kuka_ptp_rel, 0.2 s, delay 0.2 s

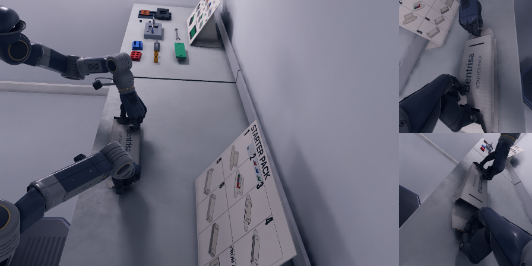R joints 46 77 -98 91 98 -58 -42, 457 -107 849, -2 -10 -100, 13 99 -10, 0, tips 18 37 106, 19 56 106, 7 44 69, -10 41 61, -22 40 55. L joints 53 55 -72 103 62 -89 -11, 451 177 882, -15 17 -97, -63 74 23, 11, tips 17 -28 107, 17 -65 107, 7 -43 74, -10 -40 66, -21 -39 60. Torso joints 543. Base. Camera 571 -805 1634, 12 78 -61, 99 -7 10

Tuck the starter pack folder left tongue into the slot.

R: PTP_REL {A1 -3.26, A2 1.93, A3 -0.78, A4 -0.96, A5 -1.41, A6 -1.99, A7 3.55}
R: GRIP(6.7)
R: SET_thumb({thumb_x -0.2, thumb_y -1.1, thumb_z 0.1})
R: SET_index({index_x -0.1, index_y 1.5, index_z 0.2})
R: SET_little({little_x -0.2, little_y 0.0, little_z 1.1})
L: PTP_REL {A1 -0.08, A2 0.02, A3 0.03, A4 -0.09, A5 0.00, A6 0.00, A7 -0.01}
L: GRIP(10.7)
